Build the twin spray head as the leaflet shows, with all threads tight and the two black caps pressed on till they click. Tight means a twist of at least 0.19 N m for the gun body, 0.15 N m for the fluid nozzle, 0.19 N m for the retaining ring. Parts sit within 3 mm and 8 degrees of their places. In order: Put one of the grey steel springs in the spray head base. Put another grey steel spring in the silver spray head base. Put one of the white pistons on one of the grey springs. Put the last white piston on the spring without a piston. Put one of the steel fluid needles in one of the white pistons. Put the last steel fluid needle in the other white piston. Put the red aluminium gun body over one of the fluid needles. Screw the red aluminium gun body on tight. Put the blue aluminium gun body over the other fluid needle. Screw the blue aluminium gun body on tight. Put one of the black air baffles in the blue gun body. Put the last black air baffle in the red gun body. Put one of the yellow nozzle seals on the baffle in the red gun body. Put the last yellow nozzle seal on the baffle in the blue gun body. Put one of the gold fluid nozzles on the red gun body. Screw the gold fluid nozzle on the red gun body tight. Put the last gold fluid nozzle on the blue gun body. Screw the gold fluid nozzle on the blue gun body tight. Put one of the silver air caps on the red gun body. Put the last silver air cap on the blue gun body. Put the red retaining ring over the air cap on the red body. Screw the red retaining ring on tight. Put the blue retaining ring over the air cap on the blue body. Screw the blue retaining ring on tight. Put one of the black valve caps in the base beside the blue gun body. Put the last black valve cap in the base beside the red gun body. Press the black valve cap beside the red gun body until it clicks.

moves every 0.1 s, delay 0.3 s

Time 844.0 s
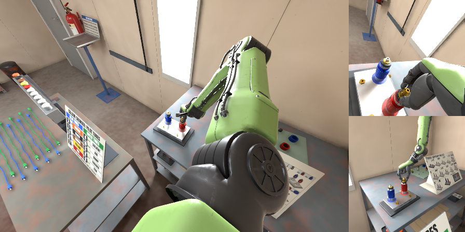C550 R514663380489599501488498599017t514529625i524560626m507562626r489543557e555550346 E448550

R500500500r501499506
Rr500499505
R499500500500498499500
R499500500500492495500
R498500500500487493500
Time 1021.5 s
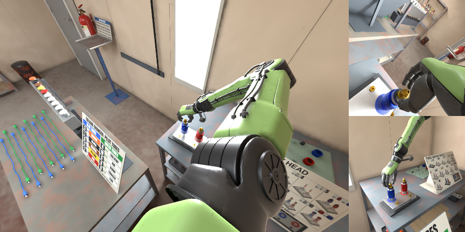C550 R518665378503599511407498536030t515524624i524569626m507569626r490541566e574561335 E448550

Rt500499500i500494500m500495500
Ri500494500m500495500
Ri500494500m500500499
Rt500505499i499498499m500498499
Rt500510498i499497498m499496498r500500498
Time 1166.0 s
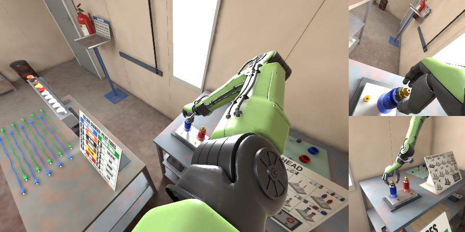C550 R523666382506600504450500586041t515519625i523574626m506575625r490540567e570557338 E448550

Rt499495501i500504501m500502501r500500501
Rt499500501i500497501m500498501
Rt499506501i500491501m500490501
Rt500507500i500492500m500491500
Rt501508498i500496498m500496498r500500499
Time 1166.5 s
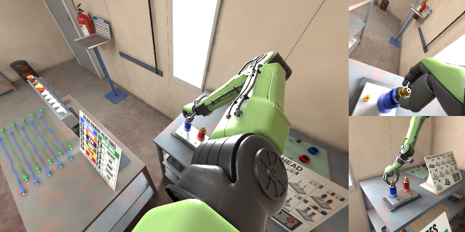C550 R523666383507600504449500586025t516529623i524568625m506569624r490540565e570557338 E448550

Rt502518495i499491497m500493497r500500497
Rt503528489i498486495m500489495
Rt504526489m499488495r500500497
Rt504525489r500500497
Ri497491497r500500497
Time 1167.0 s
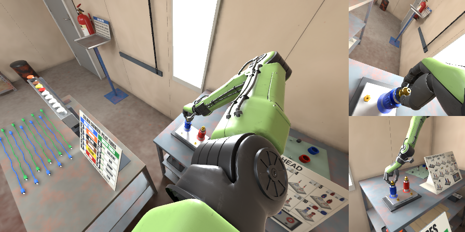C550 R523666383507600504449500586014t514532623i524562625m506562624r490540565e570557338 E448550

R500502501m501489496r500500497
Rr500501497
Rt507520492i497489496
Rt507520493i498490497m501492497r500501498
Rt507518494i497491497m501494498r500501498
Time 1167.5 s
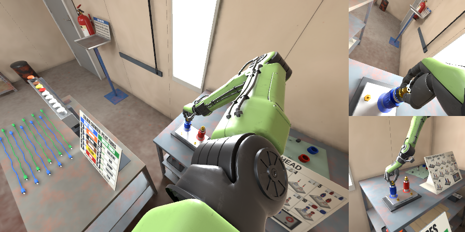C550 R523665383506600504449499586003t511540622i525558624m504559623r490540560e569558339 E448550

R497502501499503501500t506516495i496492497m501495498
R496503501498506503500t507509498i496493498m501498500r500501498
R496503502498508503500t507500501i497497500m502503502
R496502502497509503500t507498502i497498500m502505503r500501501
R496502501498509503500t507499501i497499500r500499505
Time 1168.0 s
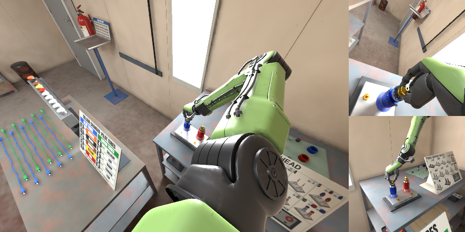C550 R523665384506600505450499587003t508539622i527559625m505555623r490542556e568557340 E448550

R498502500498509503500r500498506
R499501500499510502500r500498506
R501501499499509502500t502504500i499498500
R502501500i499499499r500500503
R501501500500502500500t501505499m500498499r500500501
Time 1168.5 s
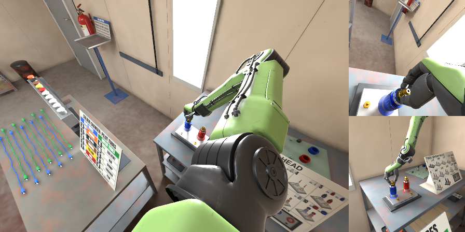C550 R523665383501600502464499593012t514532625i524559626m506560625r490541560e568556340 E448550

Rt501504499
Rt501503499
Rt501504499m500497499
Rt502509498i499497500m500496499r500501498
Rt502512497i499495499m500494498r500500497
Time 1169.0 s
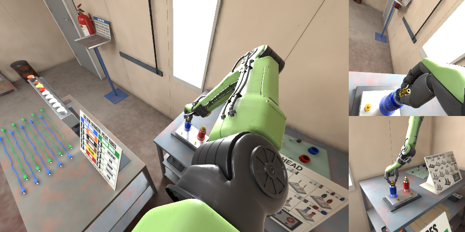C550 R523665383499600501472499596011t514533625i524559625m506560625r490540564e565554342 E448550

R501501500500503500500t502513496i499494498r500500497
R501502500500506501500t502511497i499495499m500494498r500500497
R501502501500507502500t502507498i499498499m500496499r500500497
R501502500500507502500t503505499i499499500m500497499r500501498
R502502500500507502500t503504499i499500500
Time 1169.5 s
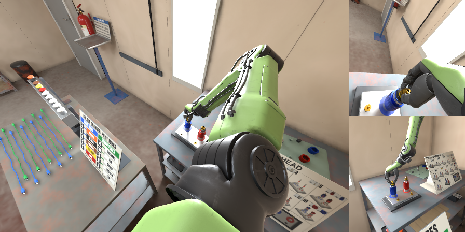C550 R523665383499600501475498597008t513535624i524557625m506560625r490541561e564554342 E448550

R502502501500507502500t503503499i499500500m500497499r500501501
Ri499500500r500500503
Rt502504499
Rt502508498i498496499m501496499
Rt503512496i498494498m501494498r500500498
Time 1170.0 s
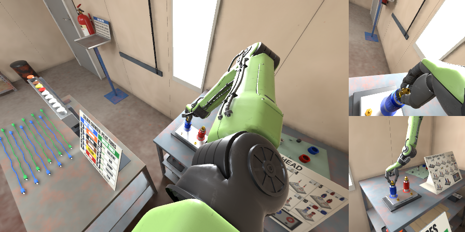C550 R523665383494600502487498599010t513534624i525559625m505560625r490542559e561553344 E448550

Rt503514496i497490497
Rt504512497i498492498r500501497
Rt504508498i499496499m500498499r500500499
Rt503502500i499499500m500499500r500499503
Rt503495501i499503500m501503501r500499505
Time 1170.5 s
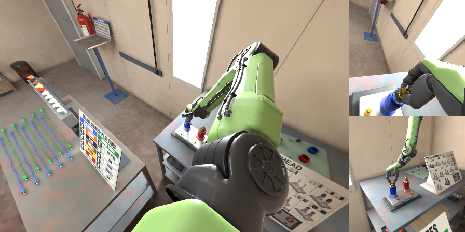C550 R524665383494600502487498599007t512536623i524558625m506557624r490541559e560553344 E448550

Rt504486501i499512500m501512501r500499506
Rt504487500m500513500
Rt502491500m500509500r500500503
Ri500503500
Rr500500501
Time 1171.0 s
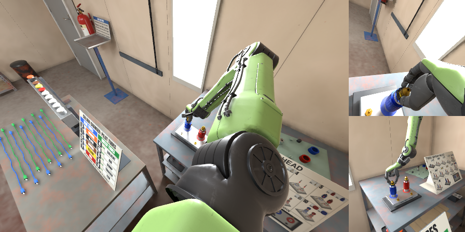C550 R524666382495600501487498599024t514527624i524567626m507566625r490540564e561553343 E448550

hold
hold
hold
hold
R500500499
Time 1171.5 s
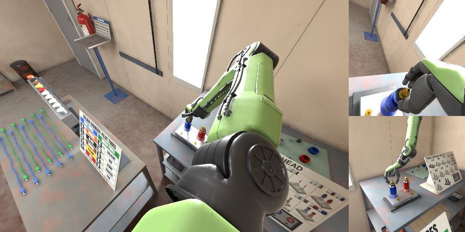C550 R524666383495600502487498599035t515521624i524572626m506572625r490540566e561553343 E448550

hold
R500500499
hold
hold
R500500500500495498500
R500500500500489496500
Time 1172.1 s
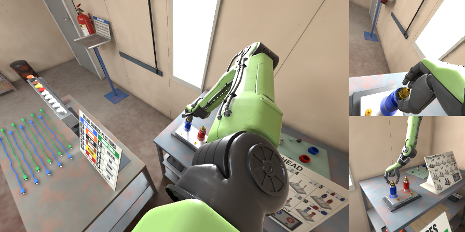C550 R524666382495600502487498599035t515521624i524572626m506572625r490540566e561553343 E448550

R500500500500486496500
R500500500500485496500
R499500500500485496500
R499500500501486496500
R498500500502486496500
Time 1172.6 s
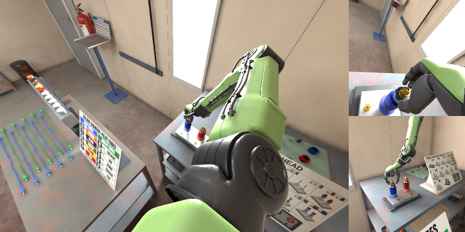C550 R524666382499600501475499597035t515521624i524572626m506572625r490540566e565555341 E448550

R499500499502487496500
R499500499501491497500
hold
hold
hold
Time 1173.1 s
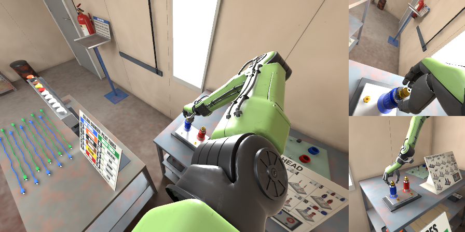C550 R524666382507600504450500586035t515521624i524572626m506572625r490540566e570557338 E448550

R499500500500495499500t500503500i500497500m500498500
R499500499501490498500t501510499i499494499m500495499r500500498
R499500500501491498500t500507500i500494500m500493500r499500500
Rt500509500i500495500m500490500r500500501
Rt500502500i501496500m500496500r500500501
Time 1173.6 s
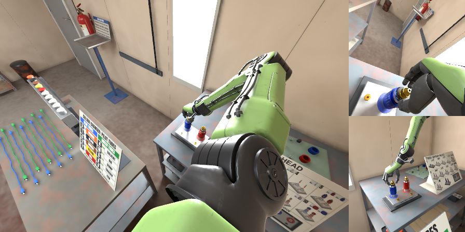C550 R523666383508600505444501583032t515523624i524570626m506571625r490540566e570557338 E448550

R500500499t500503500i500495500m500496500
Rt500504500i500496500m500500499
hold
Rt501506498i499496498m500496498
Rt502518494i499490497m499490497r500500497
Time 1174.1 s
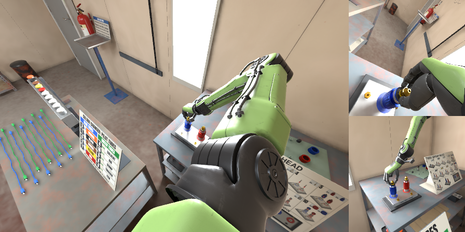C550 R523666383509599506440501580019t515529624i524562626m506564626r490540566e571558338 E448550

Rt503528489i498485495m499486495
Rt504530488i497484495m499486495r500500497
Rr500500497
R500500500499501500500t503529489i497486495m500488495
R501500500499505501500t503526490i498488495m500490495r500500497
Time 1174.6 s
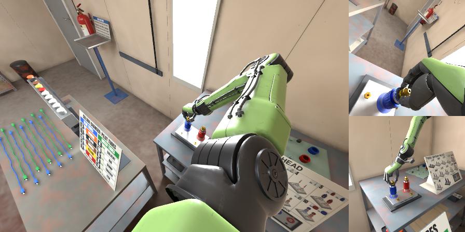C550 R523666383509599506440501580015t515530624i524560625m506560624r490540563e571558337 E448550

R501500500499510503500t503522492i498490496m500491496r500501497
R501500500498512504500t502518494i498492497m500493497
R501499501498513504500t503516495m500494497r500501497
R501499501498513503500i498493498
R501499501499513503500r500501498
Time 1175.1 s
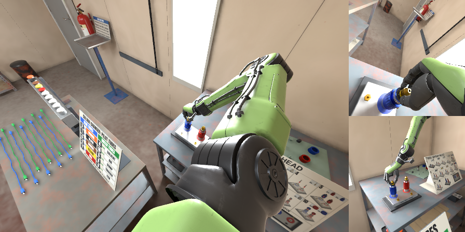C550 R523666383506600504447500585015t514530624i524560625m506560625r490541559e571558338 E448550

R501499500499513503500t503518494i498491497m500492497
R501499501499513503500t503520493i498490496m500491496r500501499
R500499500500512503500
R500499500501512503500t504521493i498489496m500490496
R501499500500513504500t503515495i498492497m500493497r500500501
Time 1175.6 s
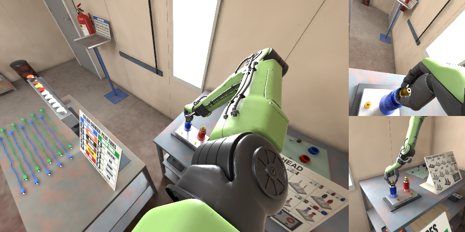C550 R523666382500600500468500595015t513531624i524561626m506561625r490543556e567556340 E448550

R501500500500512504500t503513496i498494498m500493498
R501501500500507503500t504514496r500500502
R501502500500503501500t504514496i498494499m500492498
R501502501t503515495i498494498m500492497
Rt502514496i498495498r500500499
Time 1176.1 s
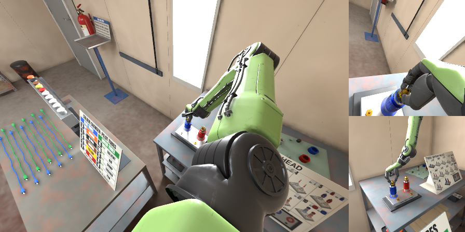C550 R523665383494600502488498599008t513535623i524556624m506560624r490543556e561553344 E448550

Rt502509497i499496498m500493497r500500498
Rt501507498i499499499m500496498
Rt501510498i499495499m500494498
Rt501511497i499496499m500494498
Rt501506499i499500500m500499499r500499502
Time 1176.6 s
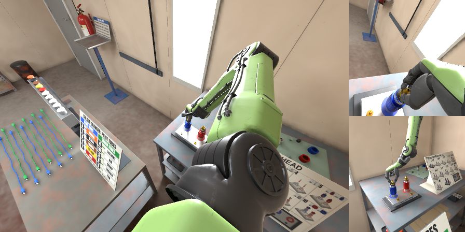C550 R523665383493600502490498599008t515535623i524557624m506559625r490543556e561553344 E448550

Rt500495500i500508500m501507500r500499505
Rt500488501i499513501m501512501r500498509
Rt500487501i500512501r500498508
Rt500491501r500499505
Rm500502500
hold
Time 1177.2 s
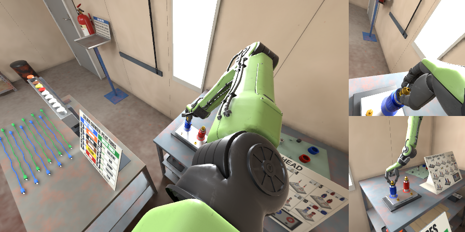C550 R524665383493600501490498599014t515533623i524562625m506563625r490542559e561553344 E448550

hold
hold
R500500500500499499500
R499500500500494497500
R499500500500488495500
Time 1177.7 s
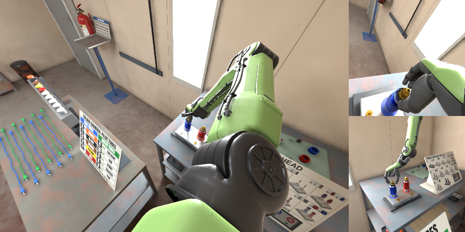C550 R524665383493600501490498599035t515521625i524572626m507572626r490540566e561553343 E448550

R499500500500485495500
R500500499500485496500
R500500499500485497500
R499500499501485497500
R498500500502485496500
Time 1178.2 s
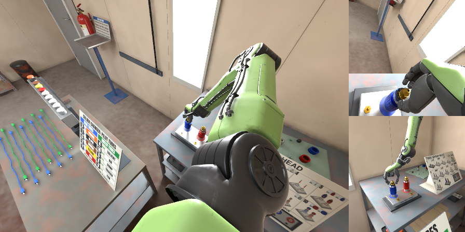C550 R524666383499600501476499597035t515521625i524572626m507572626r490540566e563554342 E448550

R499501500502486496500
R499501500501491497500
hold
hold
hold
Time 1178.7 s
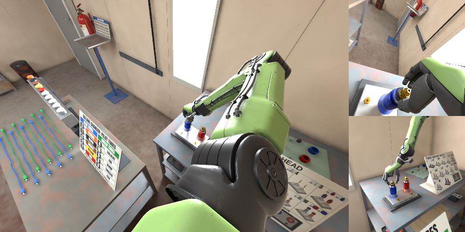C550 R523666383505600503451500587035t515521625i524572626m507572626r490540566e570557338 E448550

R500498500
R500497500
R500496500
hold
hold
hold
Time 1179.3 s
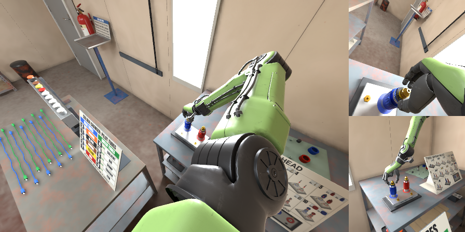C550 R523666383506600503448500586035t515521625i524572626m507572626r490540566e570557338 E448550

R500502500498493502500
R501503501495486505500
R502502501495483505500
R501500500498483503500
R500499499501484501500
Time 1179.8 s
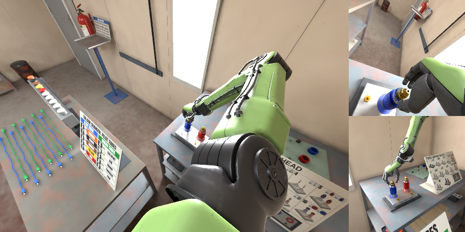C550 R523666383505600503446501584035t515521625i524572626m507572626r490540566e571558338 E448550

R500499499503485499500
R500499499503490499500
hold
hold
hold
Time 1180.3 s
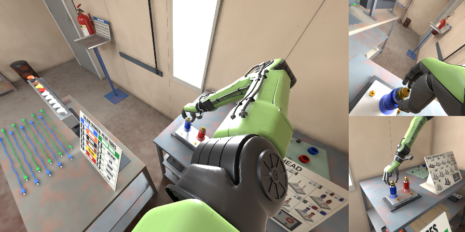C550 R523667383501600501423500564035t515521625i524572626m507572626r490540566e574561335 E448550

Rt500510500i500491500m500491500
Rt500505499i500497499m500498499
Rt501514497i499493499m499493498r500500498
Rt500504500i500495500m500495500r500500501
Rt500501501i500497501m500496501r500500501
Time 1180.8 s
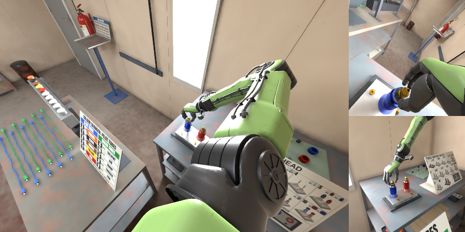C550 R523667383501600502421500562026t515526625i524567626m507567626r490540566e574561335 E448550

Rt499495501i500496500m500497501
Rt500506498i499497499m500498499r500500499
Rt502520494i498490497m499491496r500500497
Rt503530488i498486494m499487493
Rt502524491i498489496m500490496r500500497
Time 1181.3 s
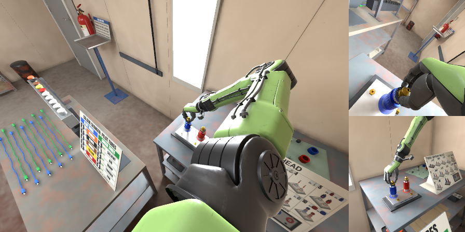C550 R523667383501600502421500562018t515529625i524562626m506562626r490540566e574561335 E448550

Rt502522491i498489496m500490495r500500497
Rt502524490m500489495
R500501500499503500500t502524490i498489496r500500497
R500501500497509501500t502521492i499491497m500491497
R499502500497514501500t501518493i499492497m500492497r500501497
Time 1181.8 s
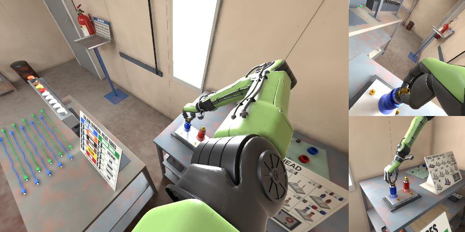C550 R523666383501600502421500562006t516536623i523557624m506558624r490540561e574561335 E448550

R499502501498516500500t501514495i499494498m500493498
R500502500499516499500t501512496i499497499m500495498r500501498
R500502500500515499500t502509498i499498500m501496499r500501498
R501501500500515500500t502505500i499501501m501498500
R501501500499516502500t503502500m501499500r500501500
